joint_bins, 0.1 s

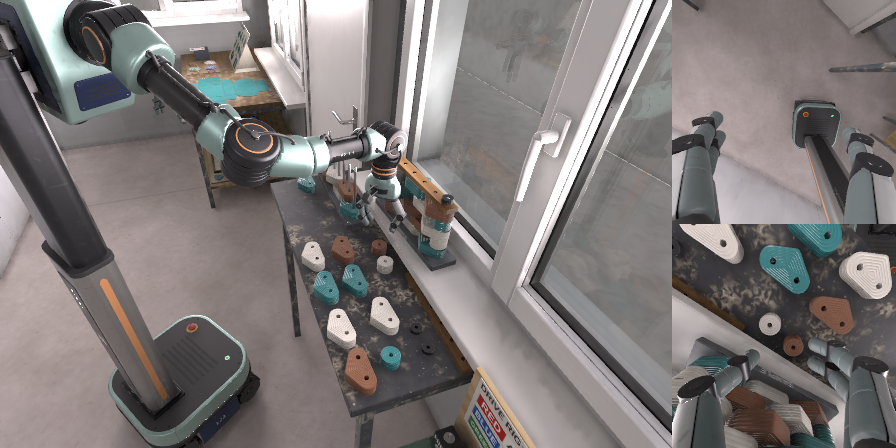R joints 3 59 71 60 -83 -111, 402 -628 145, 1 -1 -100, -9 100 -1, 53, tips 0 -35 145, 12 35 147, -12 34 146. L joints 5 23 112 25 -115 99, 424 326 176, 0 0 -100, 0 -100 0, 126, tips 0 75 145, 12 -74 147, -12 -74 147. Torso joints 945. Base. Camera -296 -1039 782, 61 49 -62, 62 -78 0

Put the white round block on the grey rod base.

139 118 107 118 134 114 108 128 128 128 128 128 128 128 128 128 128 128 128 128 128 128 255 128 128 128 128 128 128 128 128 128 128 128 128 128
